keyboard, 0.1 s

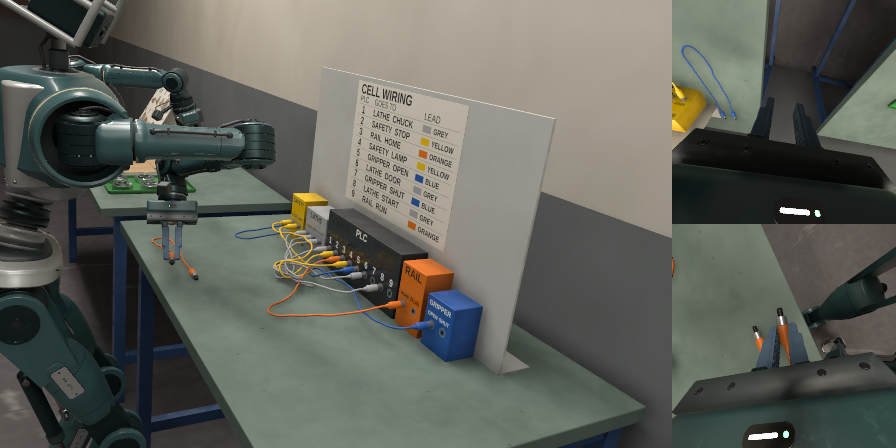R -313 515 1307, 14 86 -48, -96 1 -26, 13. L -379 377 1828, 29 95 15, -47 1 88, 28. Base. Camera 572, 3 29 96, 99 -11 0

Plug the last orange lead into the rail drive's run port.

R> d3 r15 s3 e7 x13
